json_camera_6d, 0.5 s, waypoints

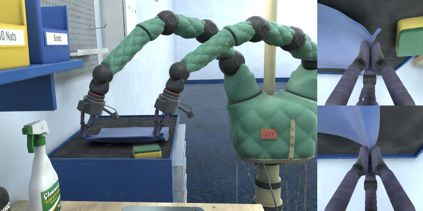R -289 109 1208, -34 92 21, 42 34 -84, 6. L -6 102 1187, -34 92 20, 41 34 -85, 4. Camera 388, -4 -98 -19
{"right": {"position": [-0.289, 0.109, 1.208], "rotation": [0.844, 0.201, 0.498, 0.416, 0.342, -0.843], "gripper": 0.006}, "left": {"position": [-0.006, 0.102, 1.187], "rotation": [0.847, 0.204, 0.491, 0.410, 0.336, -0.848], "gripper": 0.004}}

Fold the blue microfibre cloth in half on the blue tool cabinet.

{"right": {"position": [-0.292, 0.106, 1.191], "rotation": [0.843, 0.203, 0.498, 0.416, 0.341, -0.843], "gripper": 0.007}, "left": {"position": [-0.009, 0.100, 1.169], "rotation": [0.846, 0.207, 0.491, 0.411, 0.334, -0.848], "gripper": 0.000}}
